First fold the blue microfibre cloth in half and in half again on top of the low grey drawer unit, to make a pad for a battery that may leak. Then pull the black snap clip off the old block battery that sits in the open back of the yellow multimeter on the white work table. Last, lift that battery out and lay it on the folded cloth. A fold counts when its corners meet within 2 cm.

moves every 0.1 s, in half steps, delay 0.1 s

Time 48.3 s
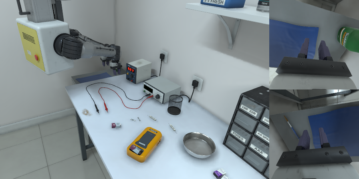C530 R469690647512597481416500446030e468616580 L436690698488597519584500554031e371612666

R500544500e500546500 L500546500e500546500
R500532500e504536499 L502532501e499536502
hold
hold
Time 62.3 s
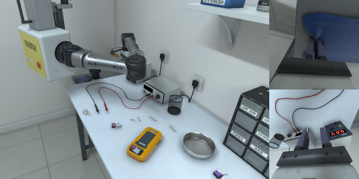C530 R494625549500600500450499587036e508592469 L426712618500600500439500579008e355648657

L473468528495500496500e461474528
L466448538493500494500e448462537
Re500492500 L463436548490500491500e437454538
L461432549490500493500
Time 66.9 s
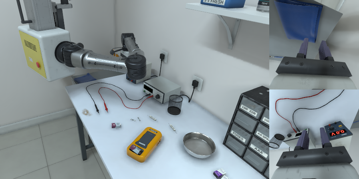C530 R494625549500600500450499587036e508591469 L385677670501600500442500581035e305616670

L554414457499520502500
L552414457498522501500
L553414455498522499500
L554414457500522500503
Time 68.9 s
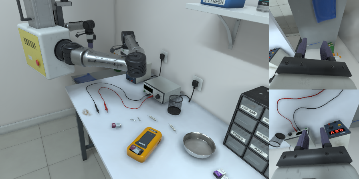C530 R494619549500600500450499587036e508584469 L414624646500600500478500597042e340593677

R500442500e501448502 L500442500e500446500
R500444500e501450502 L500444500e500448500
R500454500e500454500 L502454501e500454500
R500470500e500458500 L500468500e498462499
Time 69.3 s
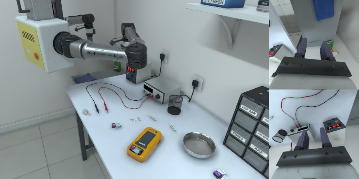C530 R494607549500600500450499587036e508573469 L414612646500600500477500597042e340582677

R500488500
hold
L500502500
R500496500
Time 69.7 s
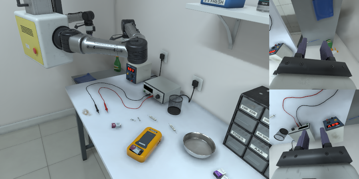C530 R494605549500600500450500587036e508571469 L414610646499600500478500597042e340580677

hold
B500500499
B499497495
B497490486
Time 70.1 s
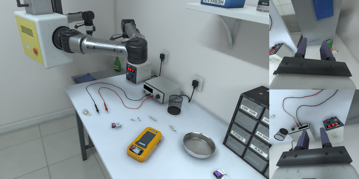C530 R494604548500600500450499587036e508571468 L414609646500600500478500597042e341580677

B495482474
B493475463
B491468453
B490461445
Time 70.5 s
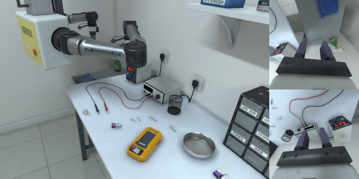C530 R499604531500600500458499591036e505571446 L427609635500600500486500599042e360580671

B491455437
B492449430
B494444425
B496440421
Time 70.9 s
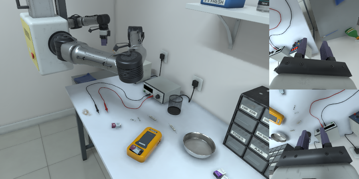C530 R507604491500600501475499597036e497571404 L456609606500600500505500600042e399580653

B500437418
B504437417
B507437417
B511440420
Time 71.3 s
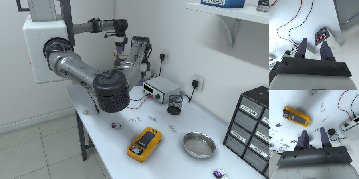C530 R512604439500600501499499600036e482571357 L490609563500600500528500596042e446580622

B514443423
B516448427
B517454433
B517461441
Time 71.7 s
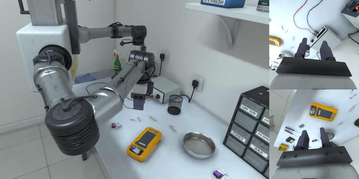C530 R510604399500600501519499598036e468571330 L513609525499600500547500589042e478580597

B516467450
B514474459
B511481468
B507488479
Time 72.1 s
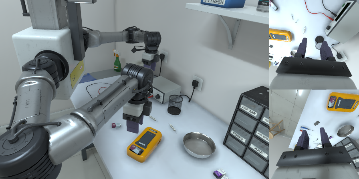C530 R506604368500600501535499594036e452571306 L529609492500600500560500580042e508580568

B503495490
hold
hold
hold
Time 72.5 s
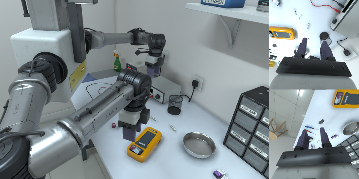C530 R504604364500600501537499593036e450571304 L531609488500600500563500578042e510580565

hold
hold
B503496499
B508489498
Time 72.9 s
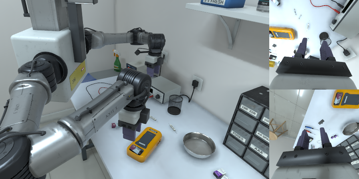C530 R504604364500600501537499593036e450571304 L531609488500600500563500578042e510580564

B510485497
B507489498
hold
hold
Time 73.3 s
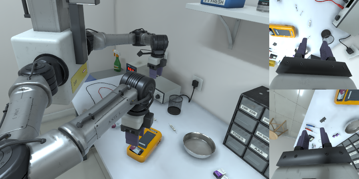C530 R507604358500600500538500593036e452571299 L535609481500600500563500578042e514580559

hold
hold
hold
hold
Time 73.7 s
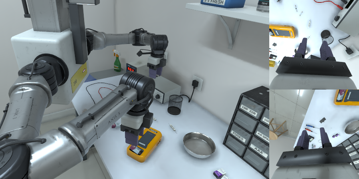C530 R507604359500600500538500593036e452571299 L534609482500600500563500578042e513580560

hold
hold
hold
R505506504502502506500 L494504485
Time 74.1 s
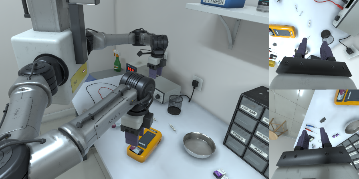C530 R507604359500600501538499593036e452571299 L534609482500600500563500578042e513580560

R509514513504502512500 L487508468499498498500
R517524520506504518500 L479514446498498497500
R522530526509506526500 L471520429498498497500
R527536530512508531500 L464524413498498497500
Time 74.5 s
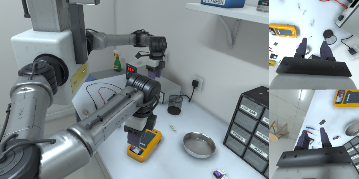C530 R509608362490599504540500592036e460572302 L531611475501600499562500578042e518582552

R529540533513508532500 L461524405496496495500
R530540535512508533500 L461526402496496495500
R529540536512508533500 L460526403498496497500
R530540538512508533500 L460526403496496498500
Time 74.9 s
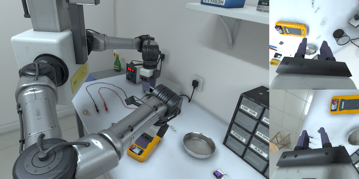C530 R515616369467593514545502589036e472577308 L523617455504600498560499580042e525586533

R529540536512508533500 L460526403495496496500
R531538537512510533500 L460526403496498495500
R530538535513510535500 L460526403496498495500e510514397
R529540536512508533500 L460526403496496495500e505510400
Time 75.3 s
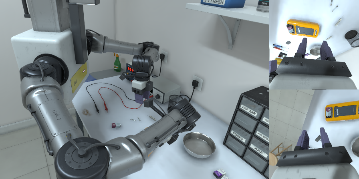C530 R522624377446581525550506586036e484584316 L514622434507600496558499581042e528590512

R527542537513508532500 L461528405495496496500
R524546537512508533500 L464536405495496496500
R519550536512508533500 L468548412496496495500
R507560537512508533500e527546545 L481566425496496495500
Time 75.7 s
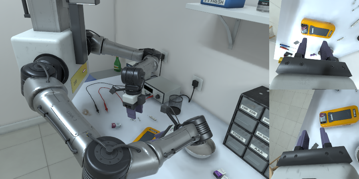C530 R527633384430562535552511584036e492593326 L506629414510599494556500583042e526594492

R496570535512510533500e520552542 L493580443496496495500
R483576532510508527500 L505588466496498495500
R473572524508506521500 L511584485496498495500
R474556516505504514500 L512564496
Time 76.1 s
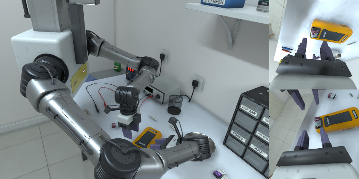C530 R526648391421542544554516582036e495604333 L505646404514599492554499584042e523603485

R483538510503502508500 L510542497
R494518505 L509522499497500500500
L504508499
R500500500500500500500
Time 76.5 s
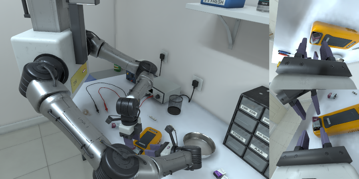C530 R523655393419537546554517582036e494607334 L507654403515598491553500585042e522606486

hold
L500502500
L502510503
L504522505
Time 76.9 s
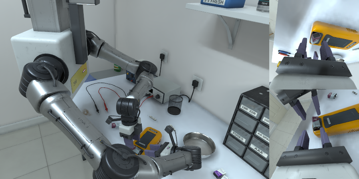C530 R522655393419537546554518582036e494607334 L506654403515598490553500585042e521606486

L502530506
L501530504500502500500
L501528502e498506501
L503524500
